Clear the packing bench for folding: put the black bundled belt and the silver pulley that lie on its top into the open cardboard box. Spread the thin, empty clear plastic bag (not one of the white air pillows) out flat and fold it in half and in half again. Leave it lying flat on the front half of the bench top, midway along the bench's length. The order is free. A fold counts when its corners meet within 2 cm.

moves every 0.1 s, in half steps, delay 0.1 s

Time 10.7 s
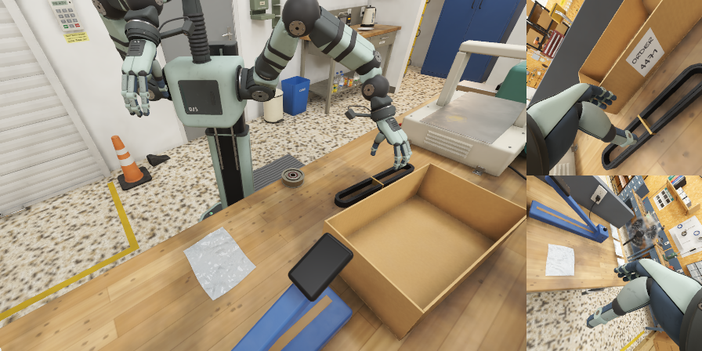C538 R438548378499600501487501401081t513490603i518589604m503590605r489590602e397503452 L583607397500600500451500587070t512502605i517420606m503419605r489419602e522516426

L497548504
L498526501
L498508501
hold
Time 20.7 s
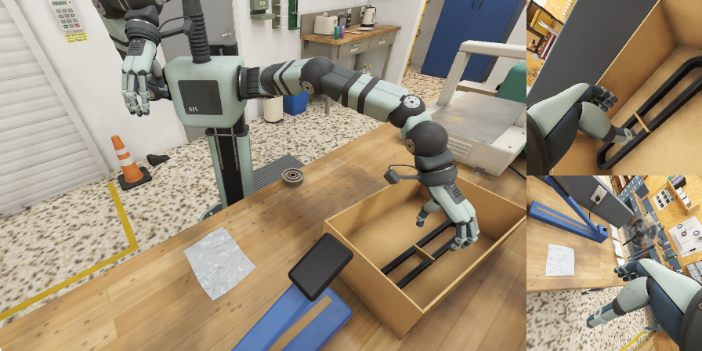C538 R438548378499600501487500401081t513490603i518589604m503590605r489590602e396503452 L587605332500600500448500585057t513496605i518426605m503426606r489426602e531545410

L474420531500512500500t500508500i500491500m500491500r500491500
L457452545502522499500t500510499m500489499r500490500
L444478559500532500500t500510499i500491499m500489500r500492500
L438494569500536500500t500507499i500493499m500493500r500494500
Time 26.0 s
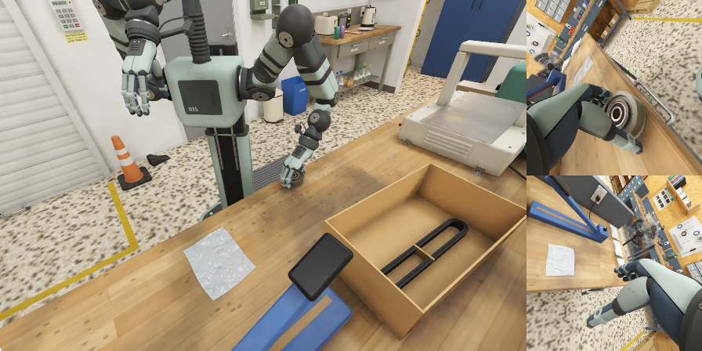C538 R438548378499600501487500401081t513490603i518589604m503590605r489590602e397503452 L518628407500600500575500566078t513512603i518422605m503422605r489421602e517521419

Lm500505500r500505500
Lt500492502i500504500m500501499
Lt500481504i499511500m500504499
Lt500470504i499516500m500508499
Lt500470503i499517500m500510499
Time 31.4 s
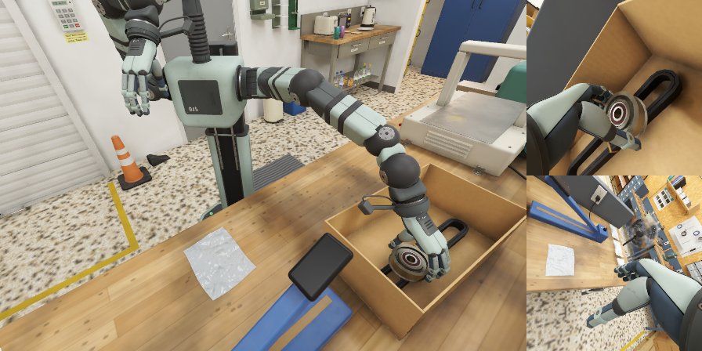C538 R438548378499600501487500401081t513490603i518589604m503590605r489590602e396503452 L574621324500600500448500585076t513509604i518420605m503422606r489429603e524552404

Li500492499m500490499r500489500
Lr501489499
Li499498500r501491499
Lr500493500
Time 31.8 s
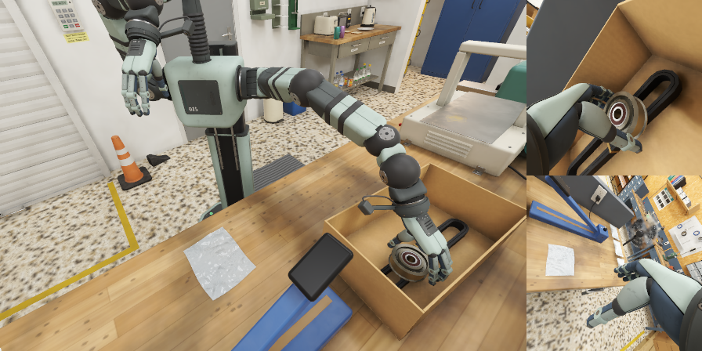C538 R439548378499600501487501401081t513490603i518589604m503590605r489590602e396503452 L574621324500600500448500585080t513511603i518412604m503412605r489417602e524552404

Lt500499500
Lr500498500
Lt500498501
hold
hold
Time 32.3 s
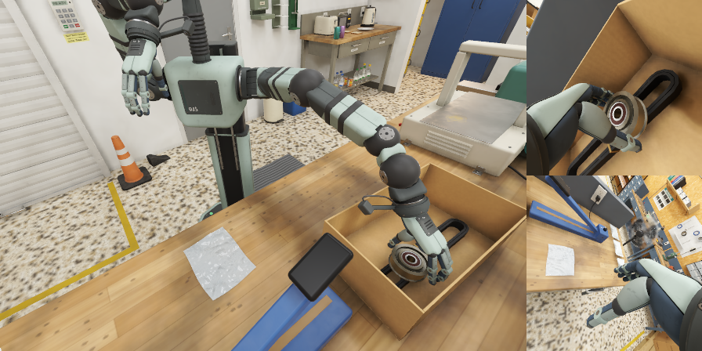C538 R439548378499600501487500401081t513490603i518589604m503590605r489590602e396503452 L574621324500600500448500585080t513510603i518412605m503412605r489411602e524552404

hold
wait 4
L498498505
L497496506t500498501
hold
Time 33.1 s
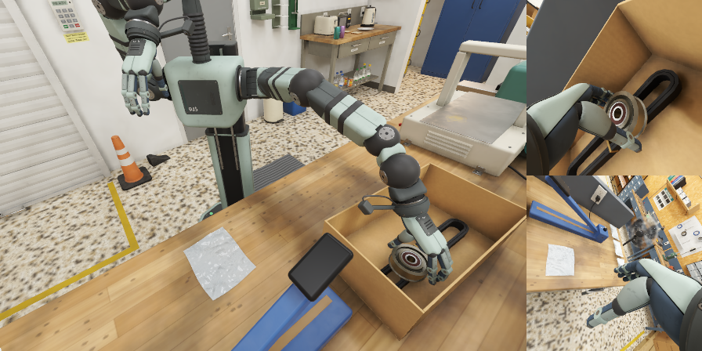C538 R438548378499600501487500401081t513490603i518589604m503590605r489590602e396503452 L574621325500600500448500585080t513510603i518412605m503412605r489411602e524552404

Lt500499500
Lt500501500
R497502502t500502501i500498501m500498500r500498500 L499494503
R487512501495494498500t500505501i500495501m500495500r500495500 L499474503
R473526501490488499500t500508501i500492501m500492500r500492500 L499450503
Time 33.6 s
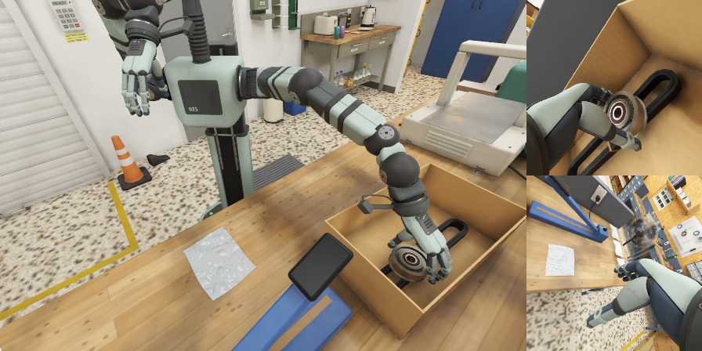C538 R438548378499600501487500401081t513490603i518589604m503589605r489589602e396503452 L574620325500600500448500585080t513509604i518412605m503412605r489411602e524551405

R457540501486482496500t500510500i500490500m500490500r500490500 L495424503
R448552502481476495500t500510500i500490500m500489500r500489500 L493406504
R445560501478474494500t500510500i500490500m500489500r500489500 L494396506
R452556500480476493500t500511500i500494500m500496500r500494500 L492400507
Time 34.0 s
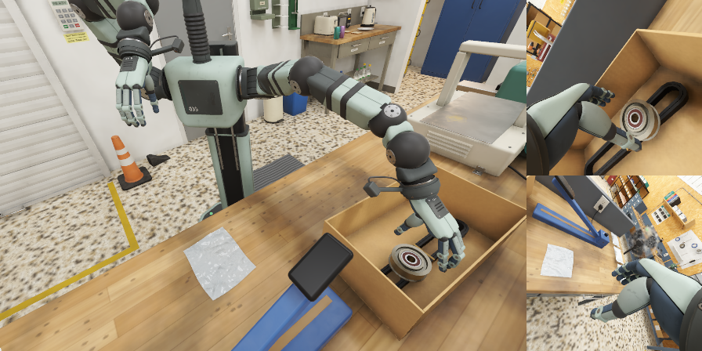C538 R431557377502600490500490400064t513501604i518577605m503578605r490578602e378504450 L574606324500600500448500585080t513509604i518412605m503412605r489411602e524544407

R471536502488484495500t500501500i500499500r500499500 L497438506
R490512503t500501500i500499500m500498500r500499500 L500478504e507492508
Le507494508
hold
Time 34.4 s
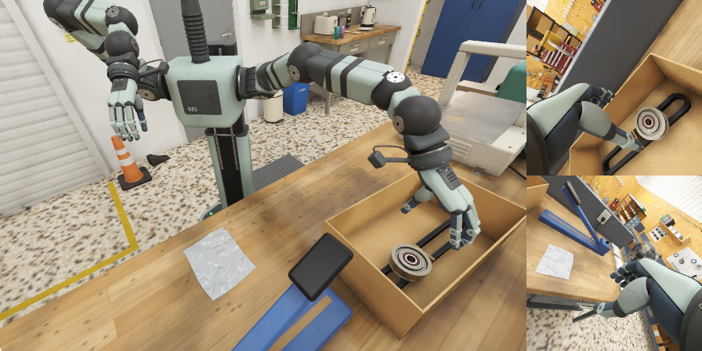C538 R424565377507598482511481403053t513507604i518572605m503573605r490573602e364508450 L573592325501600500448500585080t513509604i518412605m503412605r489411602e525539410

Le507500505
hold
Le514506504
hold
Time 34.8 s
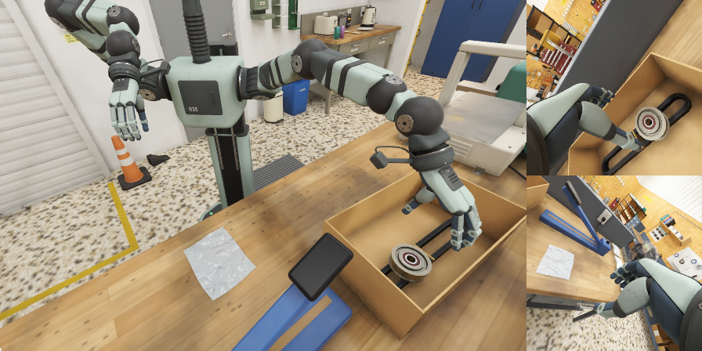C538 R425565377507598482511481402051t513508604i518571605m503571605r490572602e365508450 L574593325500600500448500585080t513509604i518412605m503412605r489411602e526537411

R497502502 L496498505m501501500e510510501
R479524500492490498500 L464486506500498500500t500501500i500499500m501499501r500499500
R458548498484480495500 L426472512500494500500
R441560501480474493500 L398472514499494498500r500499500
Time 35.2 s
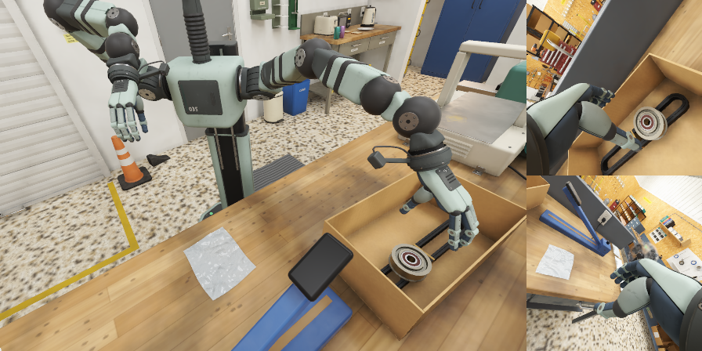C538 R424567377508598480514479403051t513508604i518571605m503571605r490572602e361510450 L571592325499600500447500585080t513510604i518412605m503412605r489411602e528536413

R439560502478474494500 L390484516499494498500
R446562498478474494500e401590503 L392496517500494500500
R452562497479472496500e400606510 L398502514500494500500
R451562498479472496500 L398502511500494500500
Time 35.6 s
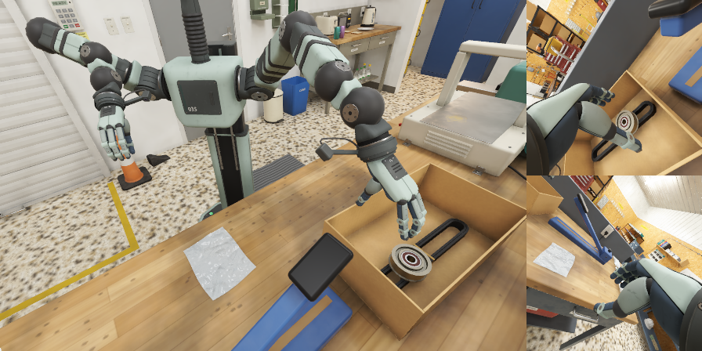C538 R412580376518593467530463412051t513508604i518571605m503571605r490571602e340525450 L548588328501600499444501583080t513510603i518412605m504411606r489410602e518523417

R447562500480474493500 L395498513500496500500
R447562500480474493500 L393498514500496500500
R449556499479476496500 L393498514500494500500
R462542498485482497500 L395504513500494500500
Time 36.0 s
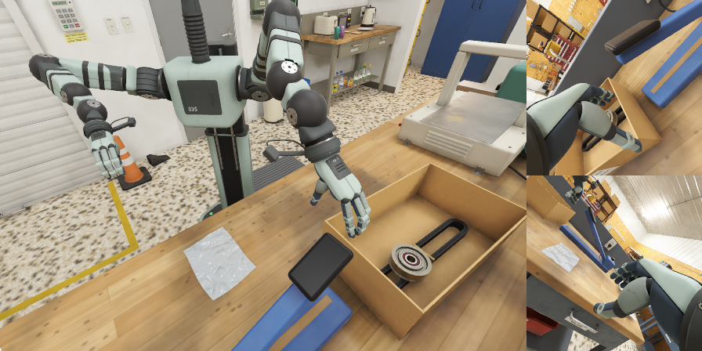C538 R402593375529586459544450426051t513508604i518571605m503571605r490571602e323548458 L526589330501600499441501581080t513510603i518412605m504411606r489410602e508517419

R479524500490488499500 L397510512500494500500
R494510501495494498500 L403526511
R501502502 L408542512501496502500
L413554512500496500500
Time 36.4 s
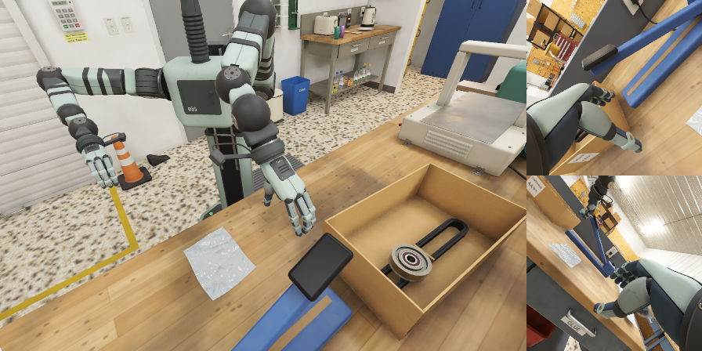C538 R396599374535582455550443435051t513508604i518571605m503571605r490571602e319556462 L503591332501600499438502578080t513510603i518412605m504411606r489410602e495516418

L416560510500496500500
L416564510498496501500
L418562509498496501500
L421560510500496500500
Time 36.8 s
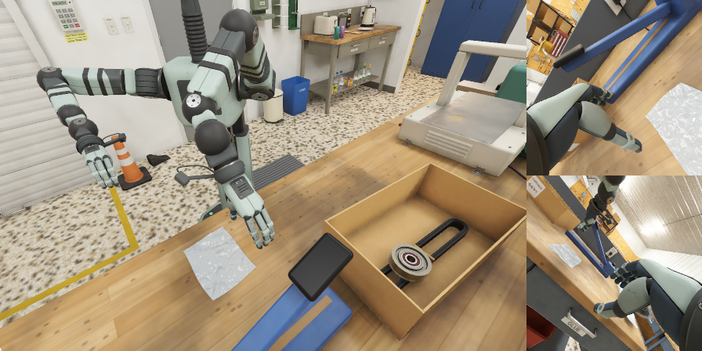C538 R396600374535582455550443435051t513508604i518571605m503571605r490571602e319556462 L484604334501600499435502576080t513510603i518413605m504411606r489410602e483522413

L427556509500496500500e454554475
L445544508
L469526506500498500500
L487512505
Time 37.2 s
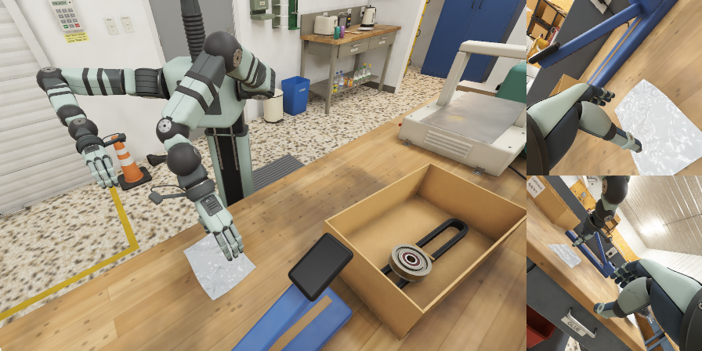C538 R396600374535582455550443435051t513508604i518571605m503571605r490571602e319556462 L468616336502600499433502574080t513510603i518413605m504411606r489410602e474532409

L497502504
hold
hold
hold
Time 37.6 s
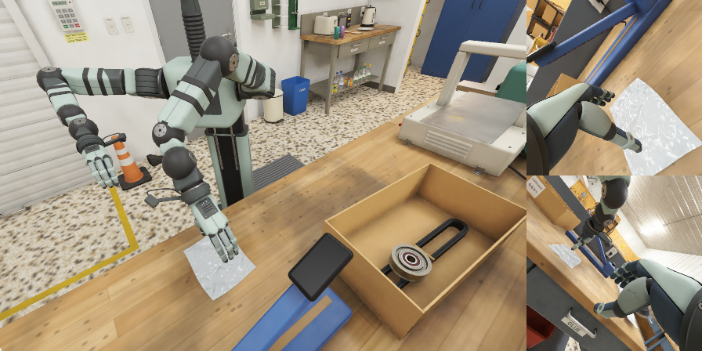C538 R396599374535582455550443435051t513508604i518571605m503571605r490571602e319556462 L466618336502600499433502574080t513510603i518413605m504411606r489410602e472533409

hold
L504500500
R504498503 L507500501
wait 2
R502498503
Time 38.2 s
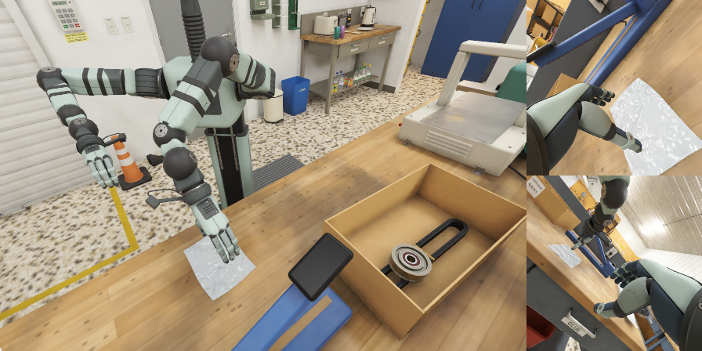C538 R396599374535582455550443435051t513508604i518571605m503571605r490571602e319556462 L467618336502600499433502574080t513510603i518413605m504411606r489410602e472533409

hold
L503504501
L504522500
L505540502
L507546501
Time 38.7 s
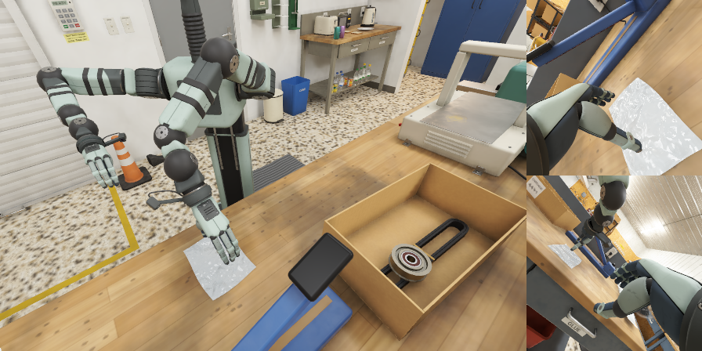C538 R396599375535582455550443435051t513508604i518571605m503571605r490571602e319556462 L467620336502600499433502574080t513510603i518413605m504411606r489410602e472534408

L507544501
L504532500498498501500
L503518501
L502508503i500498499
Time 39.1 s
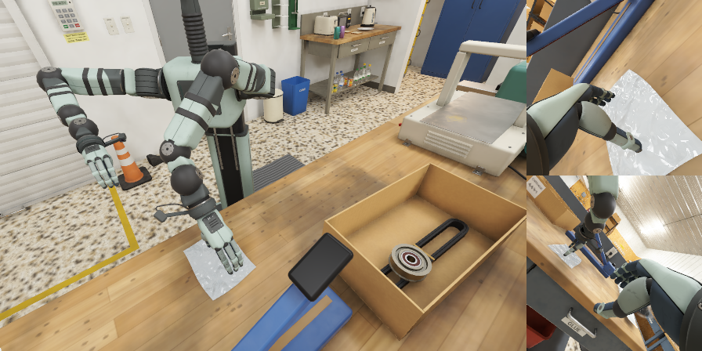C538 R396599375535582455550443435051t513508604i518571605m503571605r490571602e319556462 L468629335502600499432502573080t512511603i518413605m504411606r489410602e472540406

hold
Lm499500499
hold
L500508504502504499500t502499501i500497499
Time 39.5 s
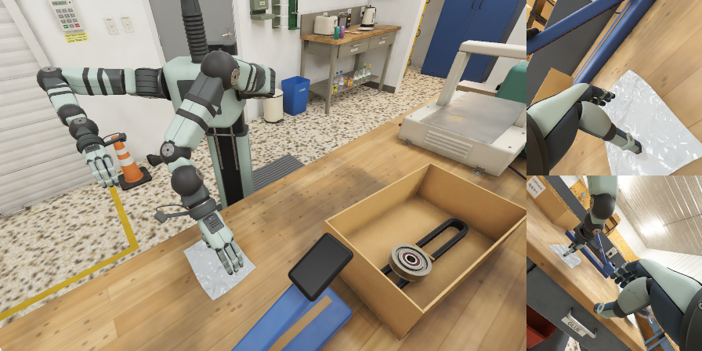C538 R396599375535582455550443435051t513508604i518571605m503571605r490571602e319556462 L468629335501600498432502573080t512511603i517414605m503411605r489410602e472540405

L496508505502510499500m500499500
L491508505500520500500
L485508506500528500500
L481508506499534498500
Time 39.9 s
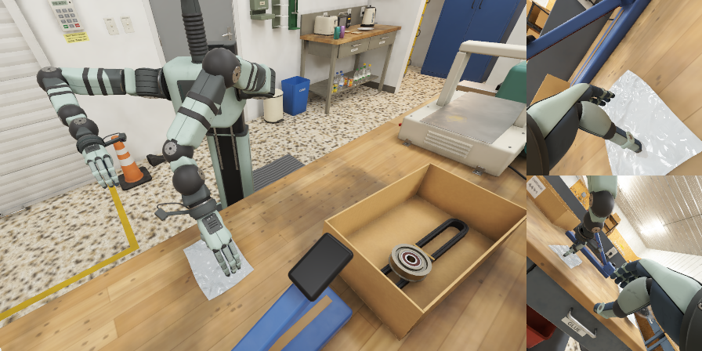C538 R396599375535582455550443435051t513508604i518571605m503571605r490571602e319556462 L466629335501600499440502580080t513510603i517412605m503410605r489410602e473539406

L480508505499538498500
L481508506500538500500
L481508506500538500500
L481508506499538498500
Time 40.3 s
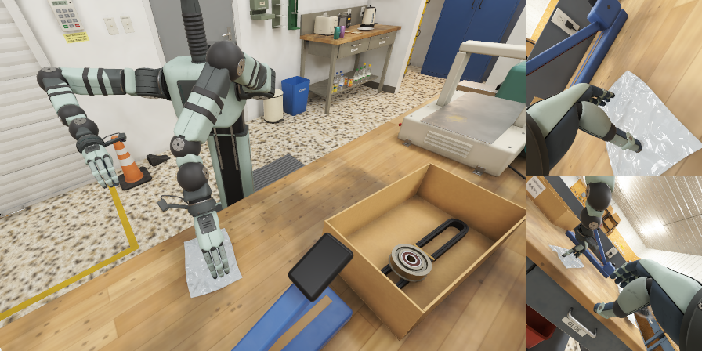C538 R396599375535582455550443435051t513508604i518571605m503571605r490571602e319556462 L462629335500600498463501593080t512510603i517412605m503410605r489410602e476535407

L481508506499540498500m500501501
L481508506500540500500
L482508505500538500500t503500500
L482508505500538500500
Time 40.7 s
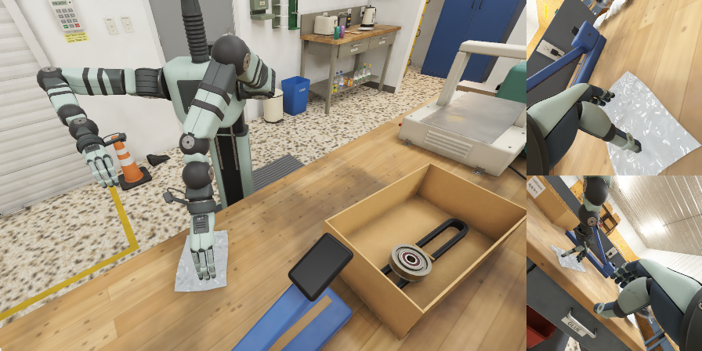C538 R396599375535582455550443435051t513508604i518571605m503571605r490571602e319556462 L458629335500600498491502600080t512510603i517412605m503410605r489410602e479533407

L480508505500538500500m501501500
L478508506500538500500t503500500
L480508505500538500500
L481506506500538500500
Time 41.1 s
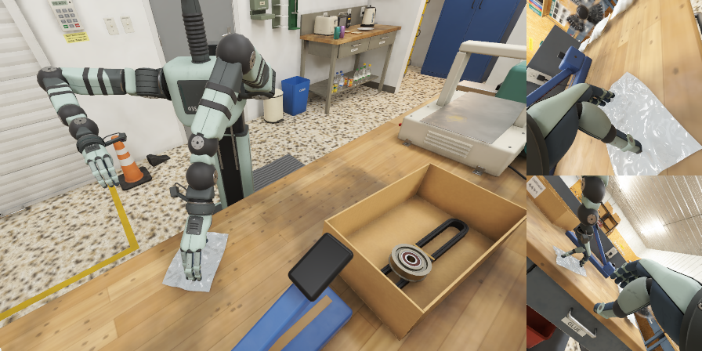C538 R396599375535582455550443435051t513508604i518571605m503571605r490571602e319556462 L453629335500600498518502598080t512512603i517412605m503411605r489410602e482532407

L482506508500538500500m501500500
L482506508500540500500t503498500
L482506508501538502500t502497501
L479506512503536501500t502496501
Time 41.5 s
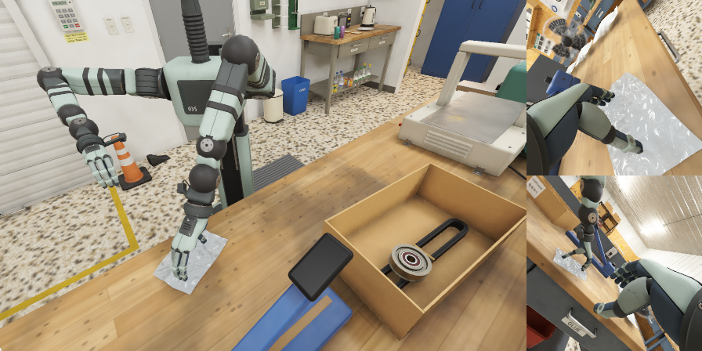C538 R396599375535582455550443435051t513508604i518571605m503571605r490571602e319556462 L449629336500600498545502589080t514512602i517412605m503411605r489410602e485533406

L470506517502532499500t501495501
L463506523500528500500t501494502
L459506530500524500500t501495501
L460508531501522502500t502495501
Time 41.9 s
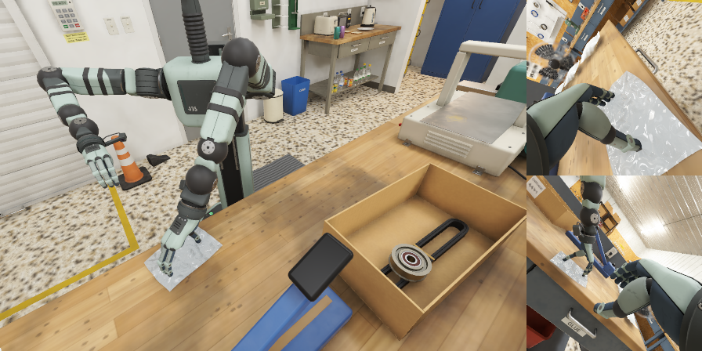C538 R396599375535582455550443435051t513508604i518571605m503571605r490571602e319556462 L442629339499600498563502578080t512510603i517412605m503410605r489410602e485534405

L463508532501522502500m501501501
L472502527500518500500
L485486518500510500500t504499500
L500466512t502497502i500502501m500503500r500503500
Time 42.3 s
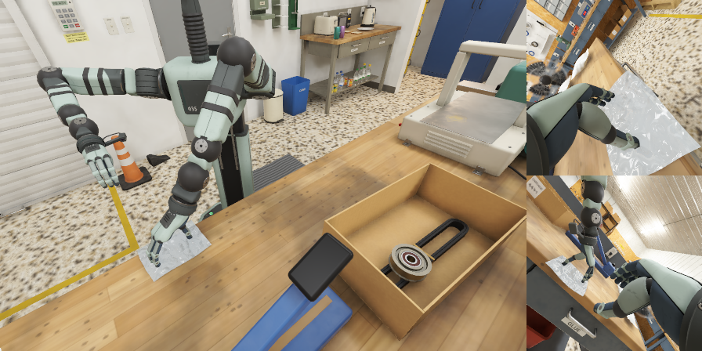C538 R396599375535582455550443435051t513508604i518571605m503571605r490571602e319556462 L436629344500600498573501568080t513505604i517412605m504410606r489410602e483533406

L515444514t499499501i500505501m499505500r500505500
L526436522501500502500r500505500
L526450522i500501500m499499500r500504500
L518468515t500490501i500503501m500501500r500502500
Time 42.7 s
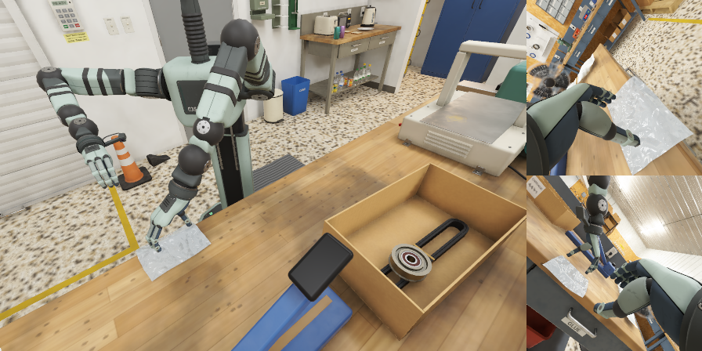C538 R396599375535582455550443435051t513508604i518571605m503571605r490571602e319556462 L438618347499600499573502568075t513504605i517417606m503415606r490415602e485526410

L508486507t499500500i500500499
Lt500497501i500502501m500501500
Lt500506499i500498499m500501500r500499500
Lt500503499i500499499m500502499r500500501
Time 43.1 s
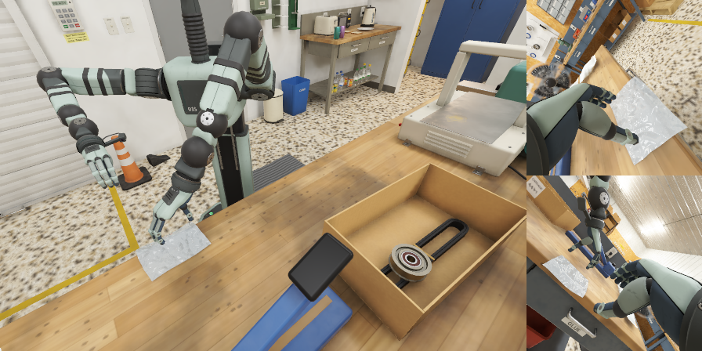C538 R396599375535582455550443435051t513508604i518571605m503571605r490571602e319556462 L440615348499600499573501568072t513501605i517417606m503415606r490416602e487522413

R504502500497500499500 L503498505498498501500t500502499i500501499m500502500r500503500
R512518489494500497500 L504500519493492504500t500496500i500503499m500504500r500507500
R520536475489500492500 L502504533487486510500t500492500i500505499m500507500r500510500
R528558459484502488500 L502506545485480513500t500490500m500510500r500505500
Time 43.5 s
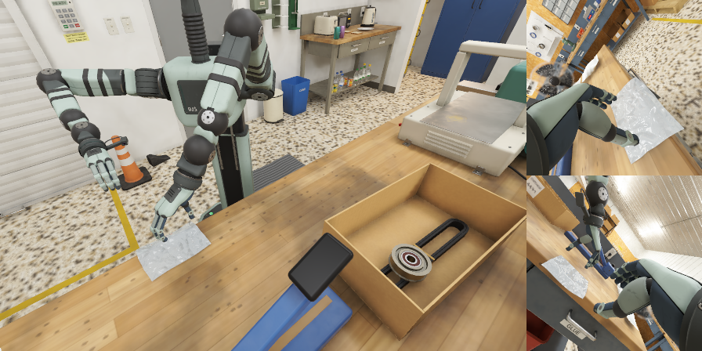C538 R398602373537580452549440437051t513508604i518571605m503571605r490571602e320557460 L440615351497600495571505571069t513502605i517421607m503418605r490421602e487521414

R534572446478502485500 L503508551483476514500t500495500i500505499m500505500r500505500
R538578442475502484500 L503510551481474515500t500497499i500502499m500505500r500504500
R538580442477502483500 L501512547481474515500t500497500i500503500m500504500
R538578444477502483500e561602433 L497516540480474513500t500499500i501500500m500501500
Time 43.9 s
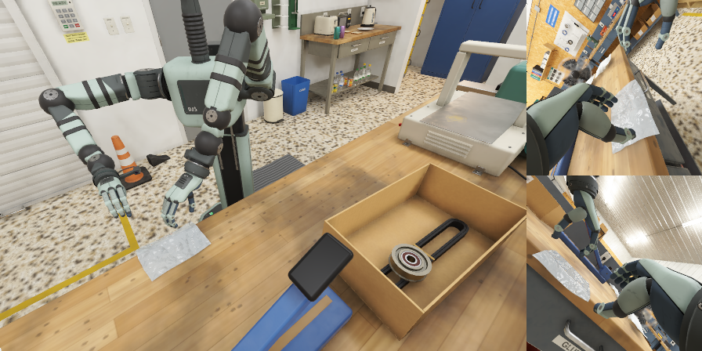C538 R405617360544567441540426446051t513508604i518571605m503571605r490571602e326569444 L440617361488597481555522580055t513494604i517427605m503427605r490428602e487517417

R533568452478504485500 L494520533478476514500t500491500i500506500m500503500e460518490
R524548468484504488500 L491524525476482514500t500499500i500501500m500501500
R515526482491502491500 L490526519472488511500t500495500i500503500m500503500
R507510492 L489526513472492511500t500503500i500499500m500501500e462564462
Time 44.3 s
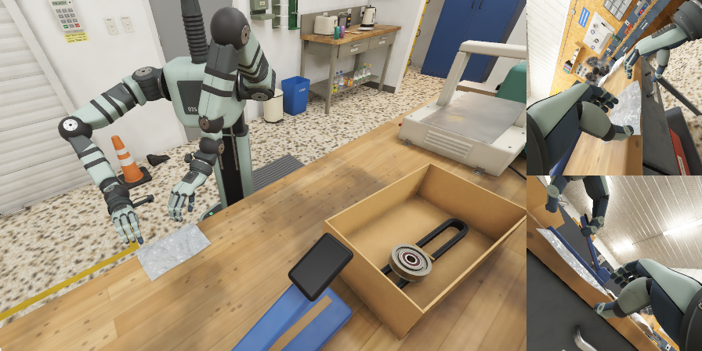C538 R411630351549554432531416456051t513508604i518571605m503571605r490571602e339588433 L438622366483591463539541582047t513489605i517430605m503429605r490429602e479520416

L485528511473492513500m500499500e501590437
L482530508473492513500m500499500e548636414
L480530502473492513500e581670416
L489530497475492509500e570658445
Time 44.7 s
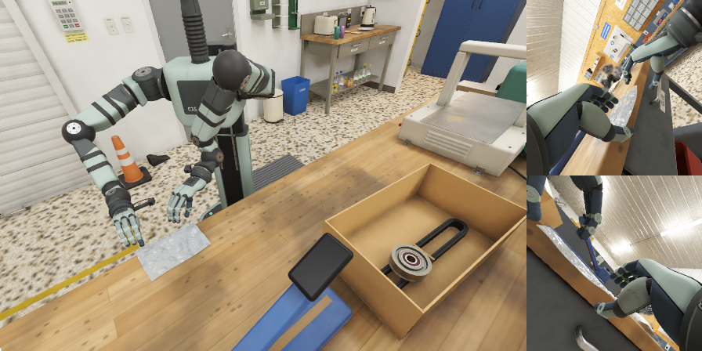C538 R411631350550553431530415456051t513508604i518571605m503571605r490571602e341590432 L433627368477580445531560574049t513491605i517430605m503429605r490429602e479540403

R504498503498500501500 L496526497479492507500e535612476
L495516503484494504500e512562493
L497506504492496502500
hold
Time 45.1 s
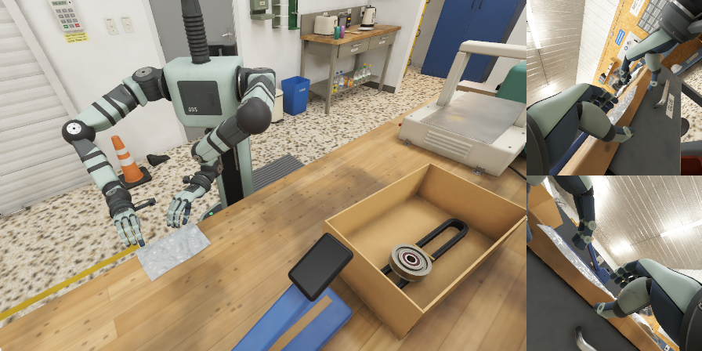C538 R411631350549553431531415457051t513508604i518571605m503571605r490571602e341590432 L432632366477571433524571567049t513492605i517430605m503429605r490429602e491565396

hold
hold
R510508490 L509506491
R519514480 L518510479
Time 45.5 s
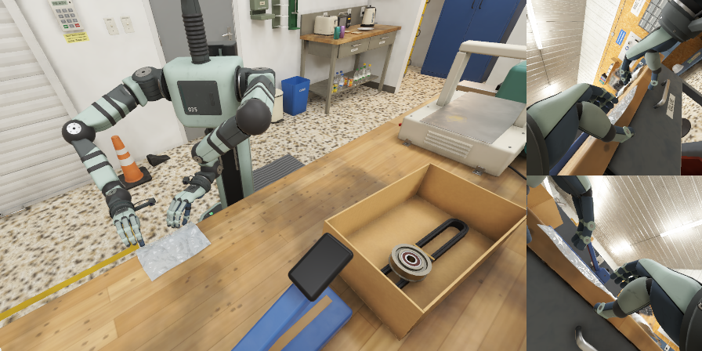C538 R411631350549553431531415457051t513508604i518571605m503571605r490571602e341590432 L432632366477571433524571567049t513492605i517430605m503429605r490429602e491566396

R520510475 L521506472
R520504478 L520502475
R519500480 L520500479
R516498484t500502500i500499500m500498500r500498500 L520496482t500498500i500501500m500502500r500502500
